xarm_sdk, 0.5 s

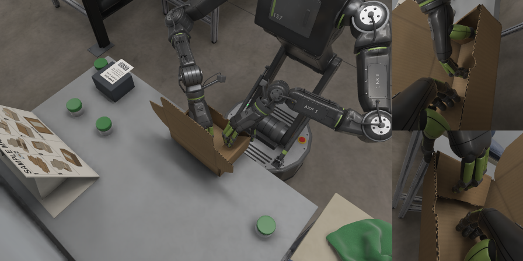R 485 -46 796, 0 1 -100, 54 84 0, 70, tips 16 4 124, 20 91 125, 4 88 124, -13 91 122, -27 93 108. L 454 85 839, 25 23 -94, -71 70 -2, 65, tips 16 -6 124, 21 -87 126, 4 -86 126, -13 -87 122, -27 -89 109. Base. Camera 959 356 1801, -38 -36 -85, -66 75 -2
right.set_servo_cartesian([484.9, -45.8, 796.4, 179.8, -0.4, 147.4])
right.set_gripper_position(624)
right.move_thumb(15.7, 3.9, 124.1)
right.move_index(20.4, 90.8, 125.2)
right.move_middle(3.7, 87.9, 124.3)
right.move_ring(-13.0, 91.3, 122.1)
right.move_little(-27.4, 92.5, 107.9)
left.set_servo_cartesian([453.6, 85.5, 839.2, -178.9, 19.7, -134.4])
left.set_gripper_position(576)
left.move_thumb(15.6, -6.4, 124.2)
left.move_index(21.1, -86.5, 125.6)
left.move_middle(4.3, -86.3, 125.6)
left.move_ring(-12.5, -87.4, 121.7)
left.move_little(-27.2, -88.8, 109.3)
base.move(0.0, 0.0, 0.0)

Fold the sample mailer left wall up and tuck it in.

right.set_servo_cartesian([480.0, -49.1, 778.8, 180.6, -0.9, 147.7])
right.set_gripper_position(633)
right.move_thumb(15.4, 4.4, 124.5)
right.move_index(20.8, 90.2, 125.3)
right.move_middle(4.2, 90.2, 125.1)
right.move_ring(-12.9, 91.5, 122.1)
right.move_little(-27.4, 92.6, 107.9)
left.set_servo_cartesian([460.7, 98.7, 842.4, -179.6, 12.4, -151.3])
left.set_gripper_position(573)
left.move_thumb(15.0, -7.1, 124.2)
left.move_index(21.2, -86.8, 125.6)
left.move_middle(4.3, -85.9, 125.7)
left.move_ring(-12.5, -87.3, 121.7)
left.move_little(-27.1, -88.8, 109.6)
base.move(0.0, 0.1, 0.0)
